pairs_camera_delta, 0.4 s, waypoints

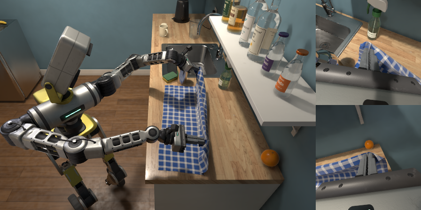R 180 150 865, 99 14 10, -2 69 -72, 2. L 235 -221 1253, 77 22 60, 28 73 -63, 2. Camera 1775, 0 -74 -68

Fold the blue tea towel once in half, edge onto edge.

R: position x=-40 y=+32 z=+35 rotation rx=+0.0 ry=-11.3 rz=+15.2 grip=-1 | L: position x=-46 y=+33 z=+38 rotation rx=-3.1 ry=-3.2 rz=+6.1 grip=-2
